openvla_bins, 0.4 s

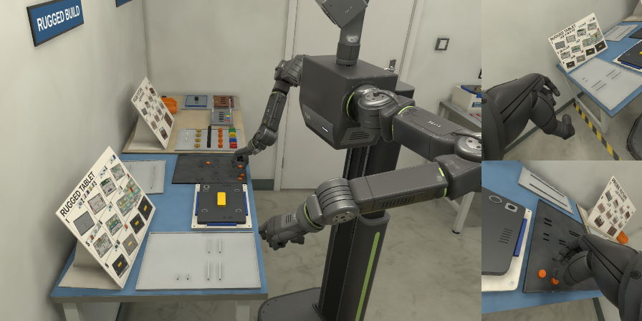R -5 35 1722, -10 90 43, -90 -27 35, 14, tips 13 28 103, 20 54 104, 5 56 104, -9 34 55, -18 33 49. L 92 185 892, 1 71 71, 99 8 -9, 26, tips 13 -13 90, 13 -66 92, 6 -36 62, -8 -34 55, -18 -32 50. Base. Camera 875, 3 -89 -46

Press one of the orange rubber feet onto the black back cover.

129 128 131 128 128 129 81 128 128 128 128 128 128 128 128 128 128 128 128 128 128 128 128 128 128 128 128 128 80 128 128 128 128 128 128 128 128 128 128 128 128 128 128 128 128 128 128
